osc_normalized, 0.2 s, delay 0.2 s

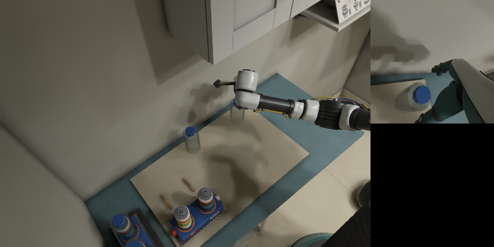R 411 -660 1037, 0 0 -100, -12 -99 0, 96, tips 15 -12 123, 24 105 125, 6 106 125, -10 40 66, -22 39 59. Base. Camera 602 147 1965, 4 -60 -80, -99 9 -12

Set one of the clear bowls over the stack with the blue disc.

[0.002, 0.000, -0.119, 0.000, 0.000, 0.000, -0.75, -0.002, 0.021, 0.007, 0.000, -0.033, 0.004, -0.001, -0.014, 0.002, 0.000, 0.000, 0.000, 0.000, 0.000, 0.000, 0.000, 0.000, 0.000]
